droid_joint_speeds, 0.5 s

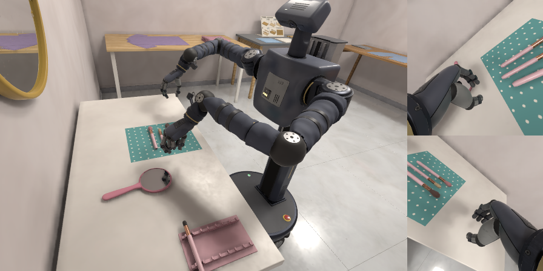R joints 54 91 -54 127 67 -60 46, 453 -368 900, 1 5 -100, 100 -4 0, 39, tips 15 20 125, 21 74 125, 4 74 126, -12 75 122, -27 77 109. L joints 81 24 -83 99 47 -82 72, 581 22 867, 0 0 -100, -100 8 0, 27, tips 15 -26 124, 24 -68 126, 6 -68 125, -10 -40 65, -22 -39 59. Torso joints 590. Base. Camera 799 629 1382, -40 -72 -57, -89 44 8

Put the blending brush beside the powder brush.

[0.00, 0.00, 0.00, 0.00, 0.00, 0.00, 0.00, 0.59, 0.000, 0.000, 0.000, 0.000, 0.000, 0.000, 0.000, 0.000, 0.000, 0.000, 0.000, 0.000, 0.000, 0.000, 0.000, -0.01, 0.57, 0.06, 0.05, 0.17, 0.29, -0.43, 0.71, 0.000, 0.000, 0.000, 0.000, 0.000, 0.000, 0.000, 0.000, 0.000, 0.000, 0.000, 0.002, 0.000, 0.000, 0.000, -0.001, 0.000, 0.000, 0.000]
